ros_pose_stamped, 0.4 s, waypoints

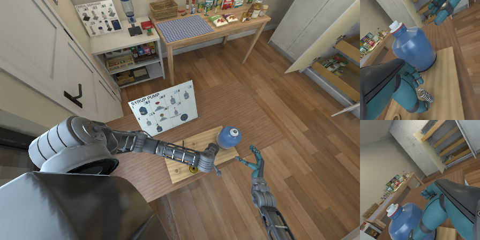R 570 -52 984, 6 96 -27, 100 -6 0, 96, tips 15 -12 123, 21 106 124, 4 106 125, -13 107 122. L 439 55 887, 0 0 -100, -96 -28 0, 41, tips 15 -19 125, 23 -76 126, 6 -75 126, -10 -40 66. Base. Camera 196 51 1668, 25 36 -90, 82 -58 0
right_pose: {position: {x: 0.5697, y: -0.0522, z: 0.9835}, orientation: {x: -0.583, y: -0.546, z: -0.439, w: 0.412}}
right_gripper: {position: 0.0960}
right_thumb: {thumb_x: 0.0150, thumb_y: -0.0120, thumb_z: 0.1231}
right_index: {index_x: 0.0211, index_y: 0.1057, index_z: 0.1242}
right_middle: {middle_x: 0.0040, middle_y: 0.1062, middle_z: 0.1253}
right_ring: {ring_x: -0.0125, ring_y: 0.1067, ring_z: 0.1216}
left_pose: {position: {x: 0.4386, y: 0.0551, z: 0.8874}, orientation: {x: -0.800, y: 0.599, z: 0.003, w: 0.001}}
left_gripper: {position: 0.0412}
left_thumb: {thumb_x: 0.0153, thumb_y: -0.0195, thumb_z: 0.1246}
left_index: {index_x: 0.0232, index_y: -0.0762, index_z: 0.1257}
left_middle: {middle_x: 0.0060, middle_y: -0.0751, middle_z: 0.1257}
left_ring: {ring_x: -0.0100, ring_y: -0.0403, ring_z: 0.0657}
base: {forward: 0.0000, left: 0.0000, turn_left: 0.000}

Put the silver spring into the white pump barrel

right_pose: {position: {x: 0.5696, y: -0.0525, z: 0.9835}, orientation: {x: -0.583, y: -0.546, z: -0.439, w: 0.412}}
right_thumb: {thumb_x: 0.0149, thumb_y: -0.0119, thumb_z: 0.1231}
right_index: {index_x: 0.0211, index_y: 0.1056, index_z: 0.1243}
left_pose: {position: {x: 0.4386, y: 0.0551, z: 0.8854}, orientation: {x: -0.800, y: 0.600, z: 0.003, w: 0.001}}
left_gripper: {position: 0.0336}
left_thumb: {thumb_x: 0.0153, thumb_y: -0.0237, thumb_z: 0.1241}
left_index: {index_x: 0.0232, index_y: -0.0729, index_z: 0.1252}
left_middle: {middle_x: 0.0059, middle_y: -0.0707, middle_z: 0.1248}
left_ring: {ring_x: -0.0100, ring_y: -0.0403, ring_z: 0.0664}
